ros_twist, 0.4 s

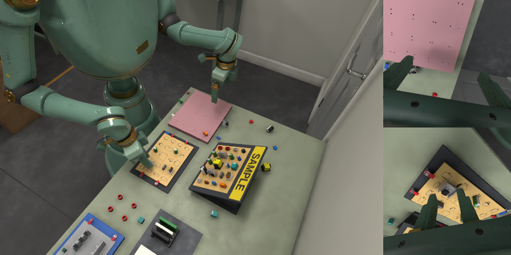R 307 -243 848, 32 15 -93, -77 61 -16, 33. L 389 134 897, 0 0 -100, 0 100 0, 110. Base. Camera 650 -555 1585, -30 54 -79, 86 51 1

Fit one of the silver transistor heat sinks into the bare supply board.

right_twist: {linear: {x: -0.007, y: -0.001, z: 0.002}, angular: {x: 0.24, y: -0.23, z: -0.56}}
right_gripper: {position: 0.033}
left_twist: {linear: {x: 0.000, y: 0.000, z: 0.000}, angular: {x: 0.00, y: 0.00, z: 0.00}}
left_gripper: {position: 0.110}
cmd_vel: {linear: {x: 0.000, y: 0.000}, angular: {z: 0.000}}
